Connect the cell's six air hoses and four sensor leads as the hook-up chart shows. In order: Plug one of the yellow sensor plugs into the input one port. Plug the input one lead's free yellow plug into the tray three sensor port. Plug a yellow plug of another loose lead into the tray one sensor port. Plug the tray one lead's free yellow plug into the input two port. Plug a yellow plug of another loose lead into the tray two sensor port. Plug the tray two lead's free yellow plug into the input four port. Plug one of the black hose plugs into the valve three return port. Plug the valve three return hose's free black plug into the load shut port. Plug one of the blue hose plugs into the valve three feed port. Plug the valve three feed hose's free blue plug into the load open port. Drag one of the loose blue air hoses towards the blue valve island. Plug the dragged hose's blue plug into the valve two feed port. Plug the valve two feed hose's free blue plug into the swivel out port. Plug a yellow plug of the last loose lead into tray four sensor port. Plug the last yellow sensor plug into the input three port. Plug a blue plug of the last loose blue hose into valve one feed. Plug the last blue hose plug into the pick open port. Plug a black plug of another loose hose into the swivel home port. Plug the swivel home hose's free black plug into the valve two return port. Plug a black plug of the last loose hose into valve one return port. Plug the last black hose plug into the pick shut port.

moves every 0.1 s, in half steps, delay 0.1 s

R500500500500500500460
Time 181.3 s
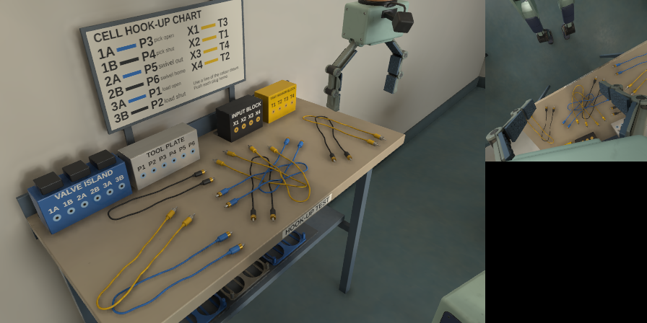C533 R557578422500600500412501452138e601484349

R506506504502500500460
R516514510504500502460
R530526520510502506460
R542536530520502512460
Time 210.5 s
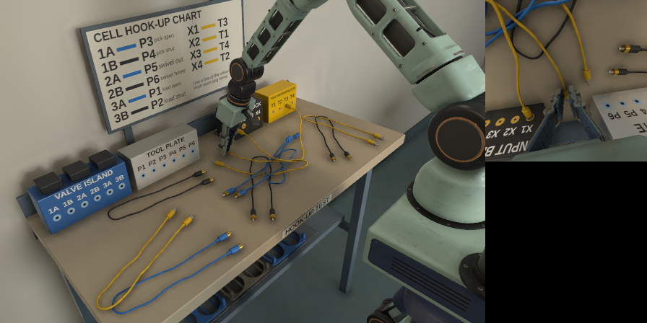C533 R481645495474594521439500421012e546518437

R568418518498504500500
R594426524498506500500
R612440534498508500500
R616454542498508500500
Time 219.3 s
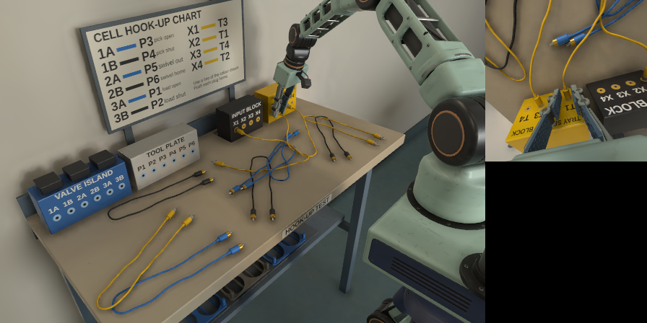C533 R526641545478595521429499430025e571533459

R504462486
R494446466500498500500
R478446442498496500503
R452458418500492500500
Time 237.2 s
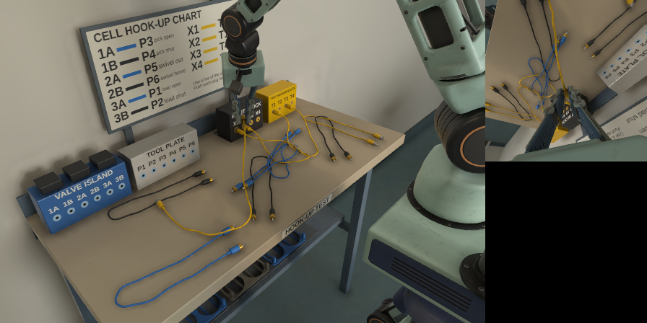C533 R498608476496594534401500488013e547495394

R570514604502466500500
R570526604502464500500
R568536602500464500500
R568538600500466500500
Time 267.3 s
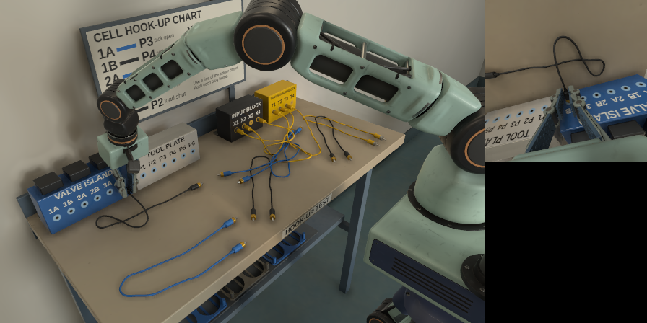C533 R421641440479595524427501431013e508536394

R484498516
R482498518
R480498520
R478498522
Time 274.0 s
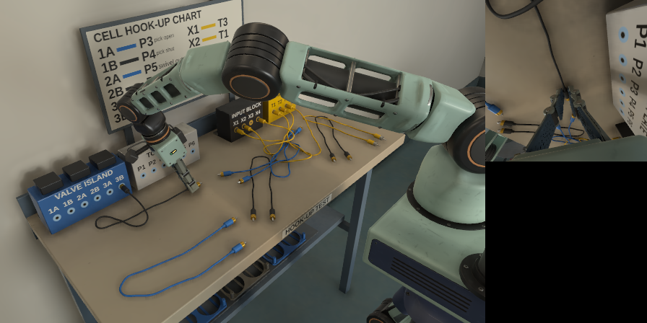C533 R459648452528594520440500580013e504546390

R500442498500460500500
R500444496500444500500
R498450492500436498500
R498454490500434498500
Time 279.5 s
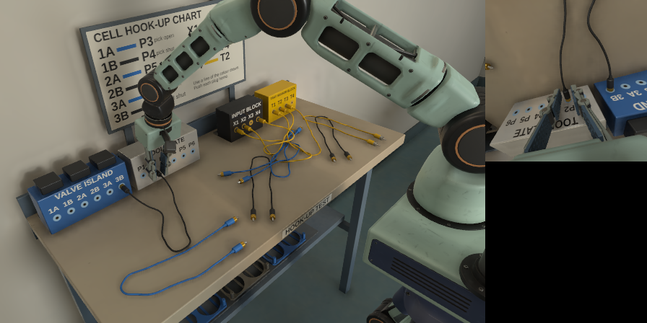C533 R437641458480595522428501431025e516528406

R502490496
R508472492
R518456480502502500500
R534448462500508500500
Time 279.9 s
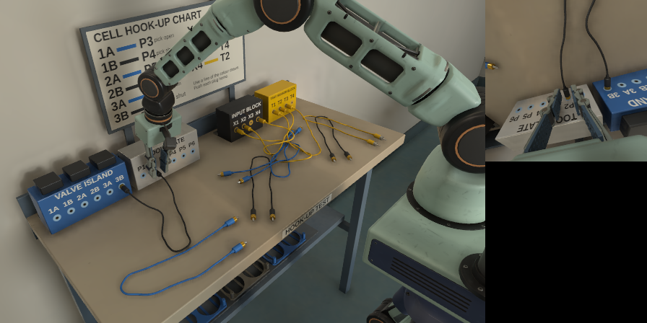C533 R439637457480595523428501431025e517525405

R550450442500524500503
R564464428502546500500
R566484420502560500500
R566494418500566498500
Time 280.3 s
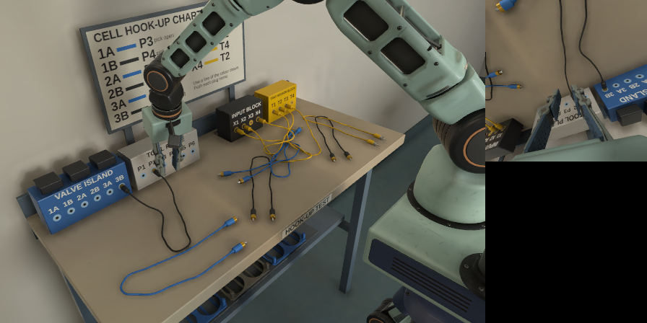C533 R450628444485595528413501450028e523513392

R568500422500568498500
R568502422502568498500
R566502422502568498500
R566502420502568498500
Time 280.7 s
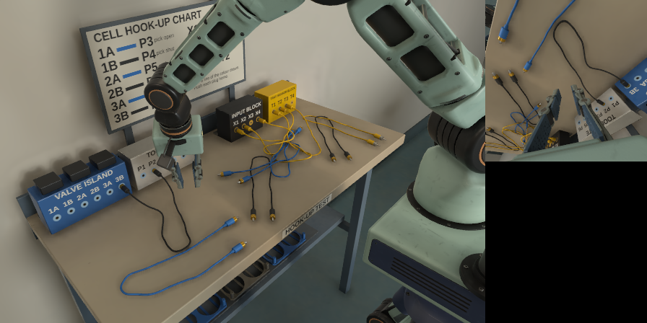C533 R465628426500595532400500498028e526509372

R566502422502566496500
R566504422502568496500
R562506424502566498500
R560508428500560498500
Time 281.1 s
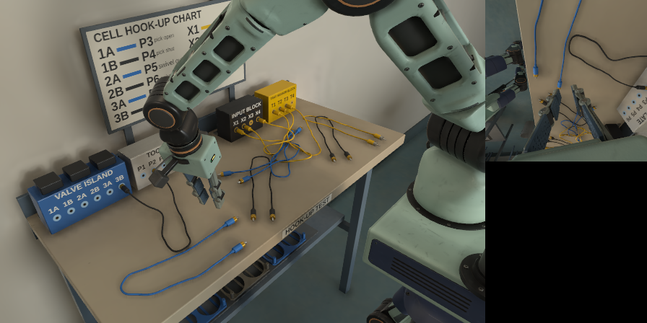C533 R479628409516594529412500547028e530509358

R552514438500548498500
R542524450500534498500
R530530464500522498500
R516530482500510498500
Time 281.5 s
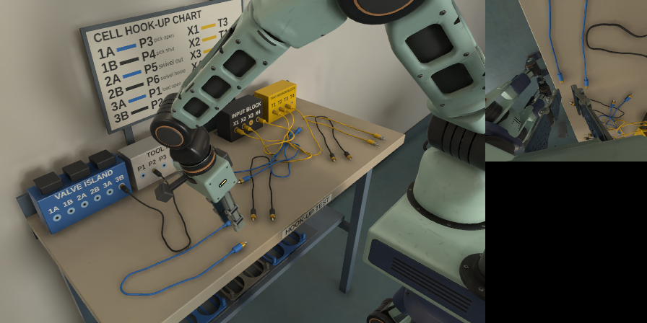C533 R490632396525594523431500573028e532509351

R504522496500504498500
hold
hold
hold
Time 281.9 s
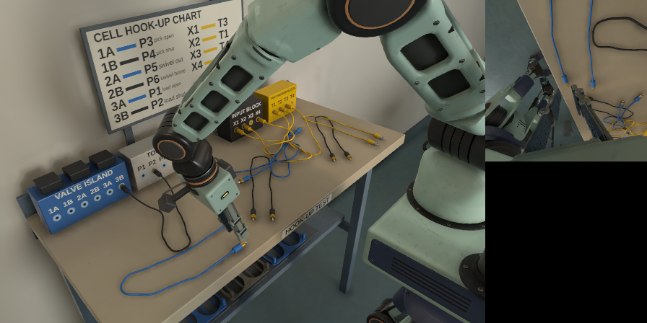C533 R491636395527594523434501575028e531512349

hold
R496516498500500502497
R492532498
R492544498
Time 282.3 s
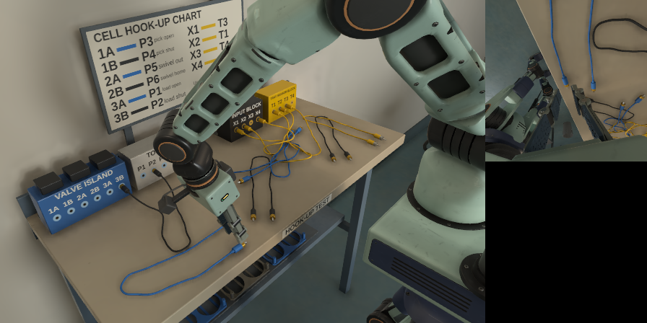C533 R490638395526594523434500575026e530512349

R494546498
R496542498
R498532500
R500516500
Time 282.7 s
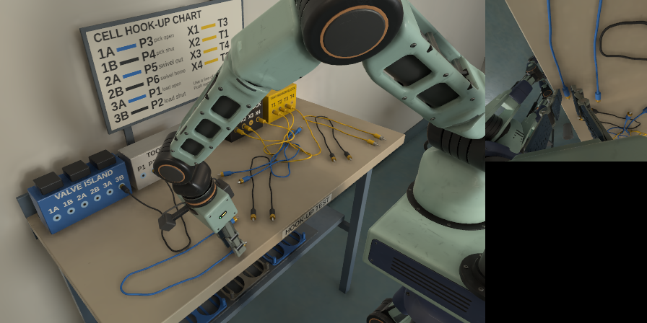C533 R489648395526594523434500575025e525519349

R500504500
hold
R500502500500500500490
R500502498500500500490
R500502498500500500490
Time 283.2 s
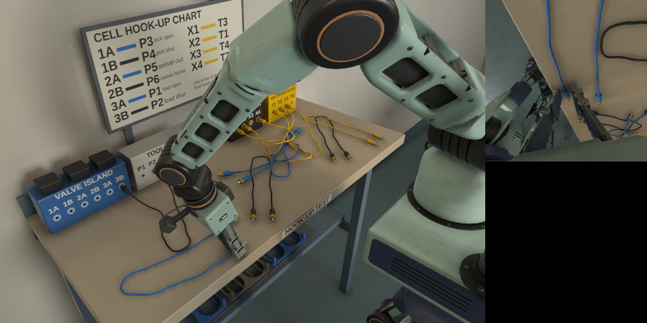C533 R489649395526594523434500575022e524520349

R500502500500500500483
hold
hold
hold
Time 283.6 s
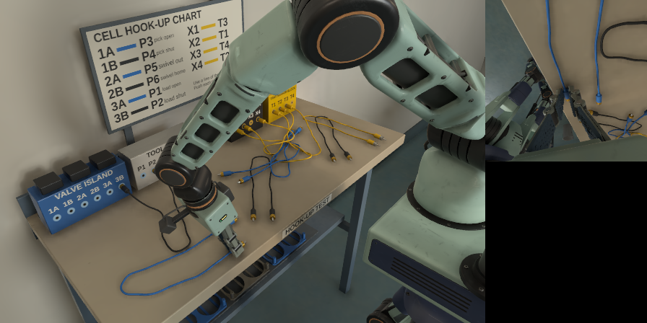C533 R489649395526594523434500575013e524520349

hold
R500482500
R498462500500498500500
R490438504498490500500
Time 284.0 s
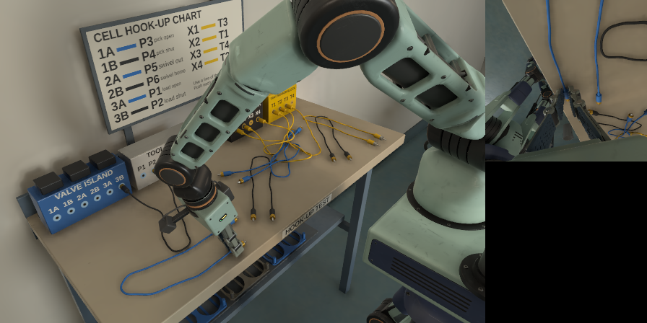C533 R489648395526594523434500575013e525519349

R476422512500482500500
R456418522500464500500
R438420530500446500500
R426430536502438500500
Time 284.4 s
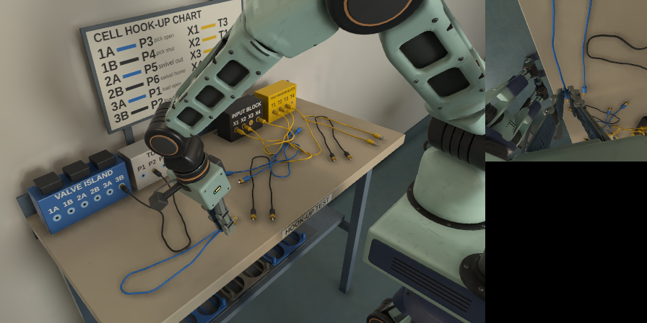C533 R483632397521594526423500563013e531511351

R418438540502434500500
R414454538500436500500
R408464542500436502500
R404482544500436502500
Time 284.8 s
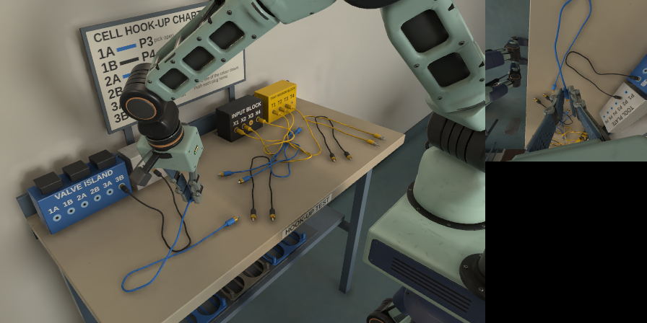C533 R466618405507594533402500520013e532507358

R404498544500436502500
R404518544500436502500
R408532542500436502500
R412546540500436504500
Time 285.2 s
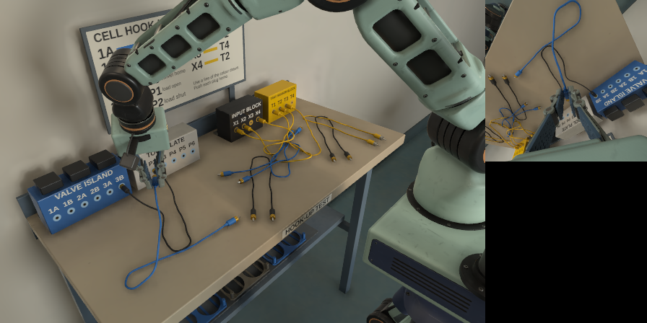C533 R445617415491594533404501472013e525511368

R416554538500438504500
R424558538500454502500
R432558536498472502500
R446556532498486502500
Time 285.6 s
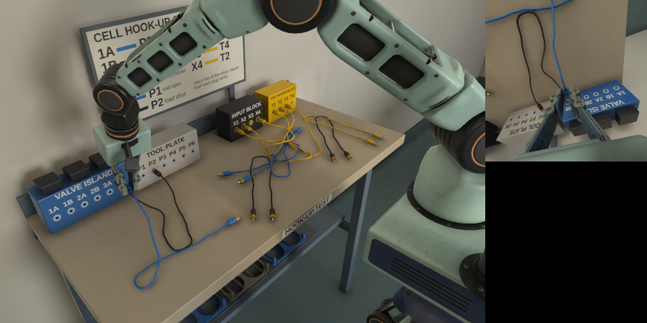C533 R427628424479594526424501435013e516521382

R462550526
R476540518
R486528512
R494514506
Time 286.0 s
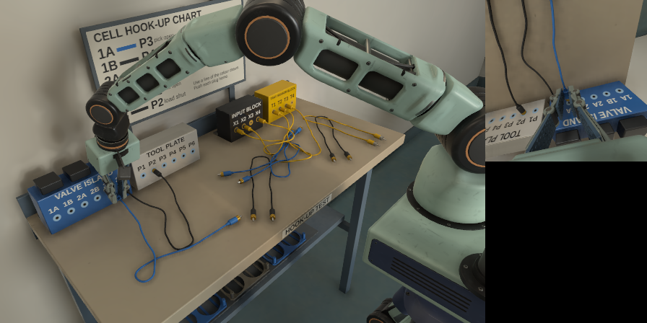C533 R418638430477594524429500430013e509533389

hold
hold
hold
hold
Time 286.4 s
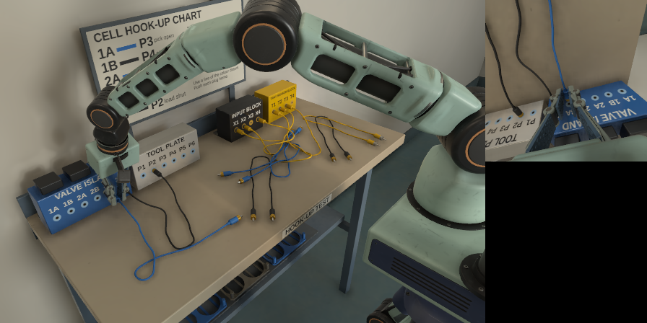C533 R417640431476594524429500430013e508535390

hold
hold
R500500502
R498502506
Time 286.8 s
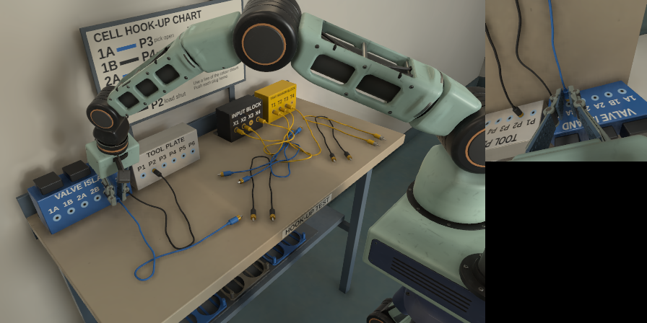C533 R417640431476594524429500430013e508535390

R496502510
R494502510
R494502508
R492500508
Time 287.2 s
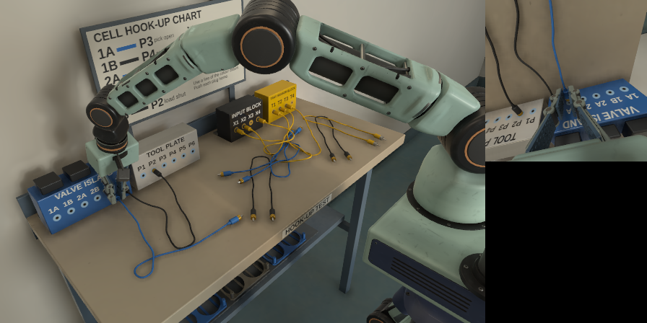C533 R416640433477594524428500430013e508536391

R492500508
R490500510502500502500
R488500512
R486500514
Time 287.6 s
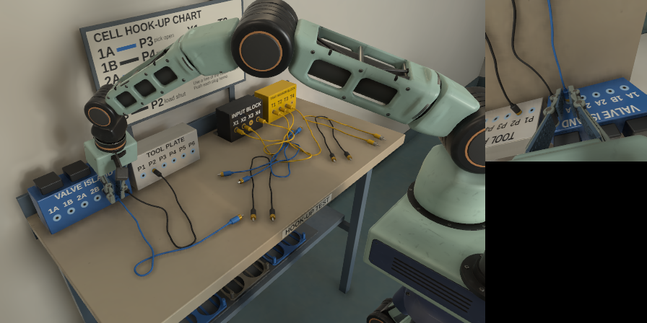C533 R415640433477594524428500430013e507538392

R484500516
R482500518
R482500518
R482498518
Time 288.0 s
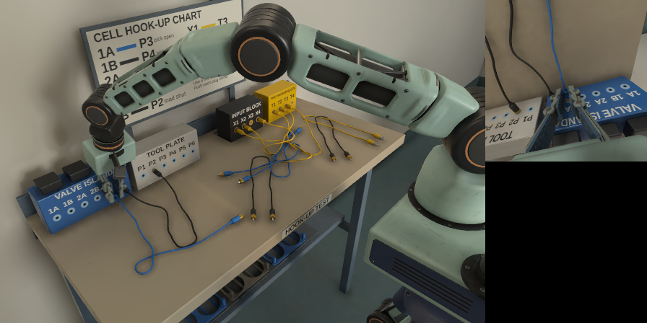C533 R414641435478595524428501430013e506540393

R484500516
R482500518
R480500520
R478500522
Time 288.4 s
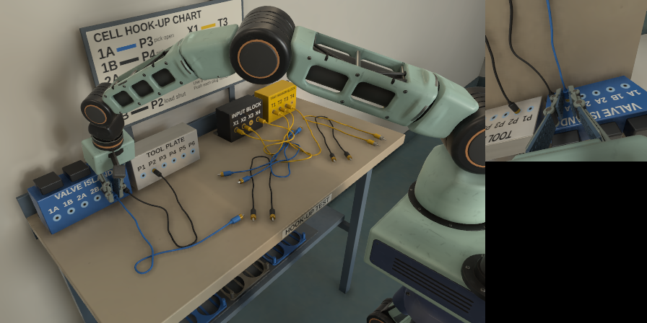C533 R414641435478595523428501430013e506541394

R496504502500500500500
hold
hold
hold
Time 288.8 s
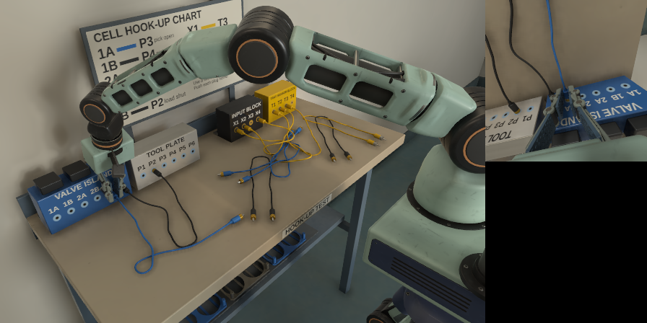C533 R414641435479595523428501430013e506541394

hold
hold
R498504502
R500504500
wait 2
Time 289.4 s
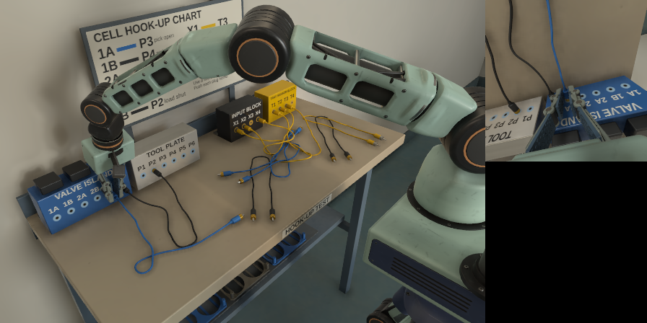C533 R414641435478595523428501430013e506541394

R500504500500500498512
hold
R500502500500500500500
hold
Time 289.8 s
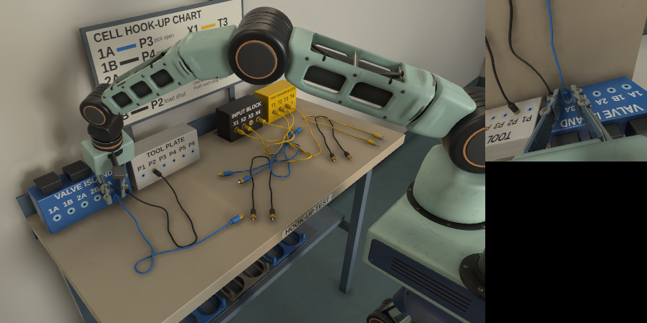C533 R414641435479595523428501430025e506542394

R500496498
R504484494
R512466490
R534448486500504500500
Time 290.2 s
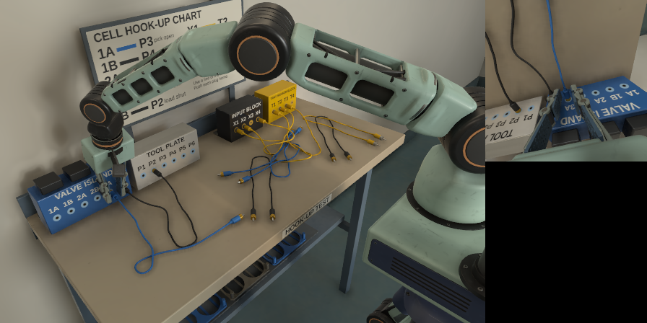C533 R415639434479595523428501430025e507540393

R558446480500514500503
R578458478500534500500
R592476478500554498500
R596490480500564498500
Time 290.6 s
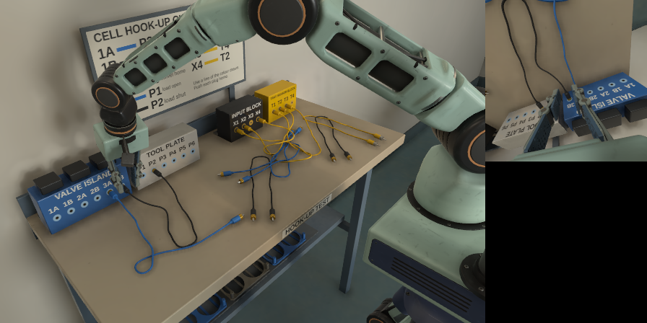C533 R428629430482595526417500444028e514524386

R596496482502566498500
R596500484502568498500
R596502484502568496500
R596502484502568496500
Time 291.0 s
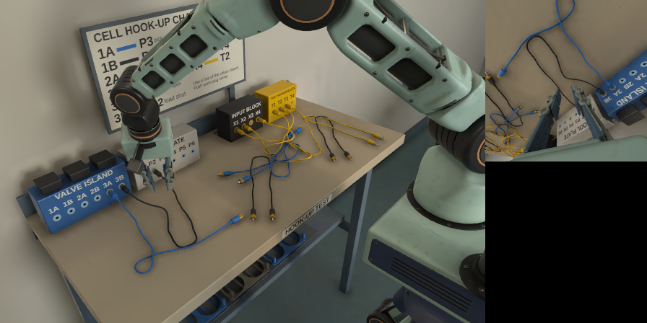C533 R449628426496595532401500490028e520516374

R596502482502568498500
R596504482500566498500
R592504484500564496500
R584508484502560496500
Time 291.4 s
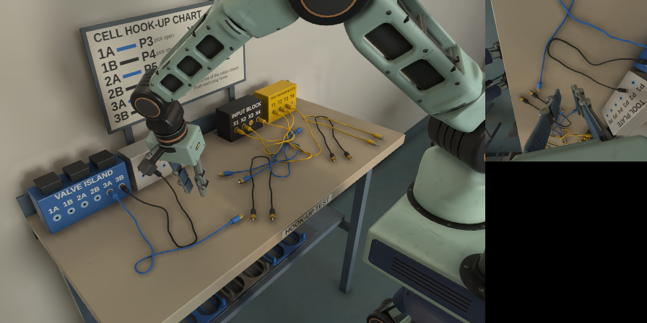C533 R470628422513594530408500539028e524513366

R576512484502554498500
R568518488500542498500
R556524490500528498500
R534530494500516498500
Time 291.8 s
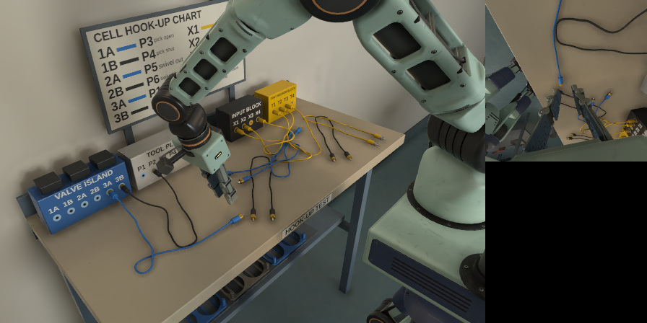C533 R486632419523594524428500569028e526511362

R510528496500506498500
R502518500500502498500
hold
hold
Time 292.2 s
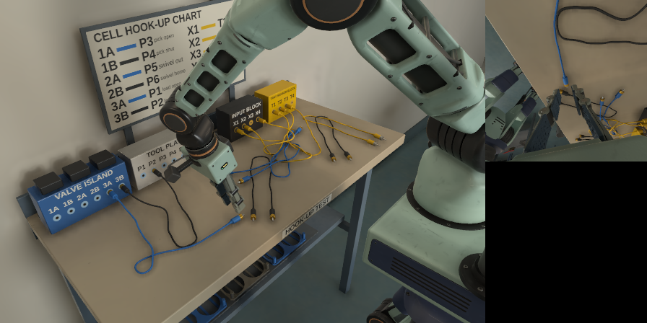C533 R489636418526594523431501572028e524513362

hold
R498514500500504500497
R496532502500508500500
R496544502500510500500
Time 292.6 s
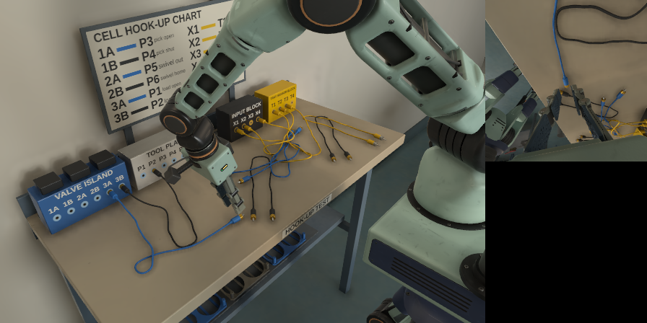C533 R489638418526594523433501574025e524514362

R496546502502510502500
R498540500
R498530500
R500516502
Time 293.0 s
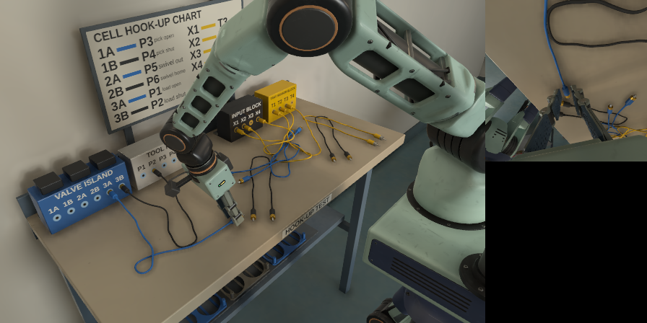C533 R488648418527594522437500578025e518521362

hold
R500502500500500500490
R500502500500500500490
R500502500500500500490
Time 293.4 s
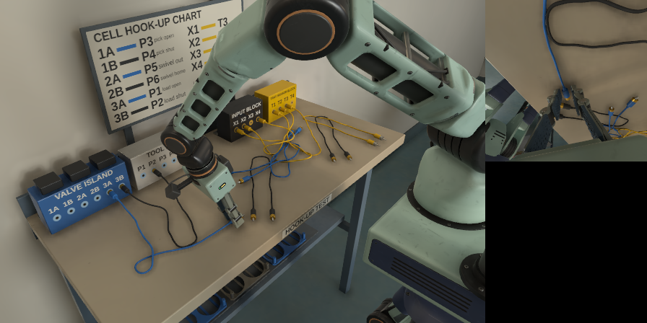C533 R488649418527594522437500578022e517522362

R500502500500500500482
hold
hold
hold
